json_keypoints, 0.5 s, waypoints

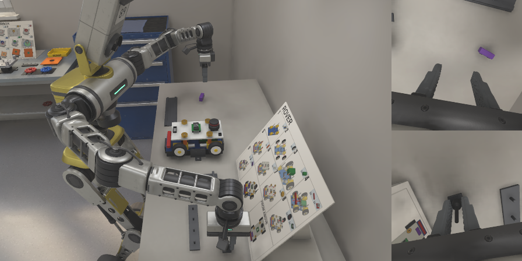R 592 -338 21, 0 0 -100, -96 -27 0, 18. L 330 360 182, -1 0 -100, -32 95 1, 52. Base. Camera 665 -789 753, -26 76 -59, 95 30 -3
{"right": {"points": [592.6, -337.8, 140.6, 610.4, -332.6, 20.6, 574.1, -343.0, 20.7]}, "left": {"points": [330.8, 359.3, 301.5, 318.4, 393.9, 181.8, 341.8, 325.8, 181.3]}, "base": [0.0, 0.0, 0.000]}

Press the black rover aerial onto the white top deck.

{"right": {"points": [592.2, -335.5, 171.6, 601.8, -332.8, 51.6, 582.4, -338.3, 51.6]}, "left": {"points": [330.4, 359.4, 301.6, 318.5, 393.5, 181.6, 341.9, 325.5, 181.6]}, "base": [-0.1, 0.0, -0.001]}
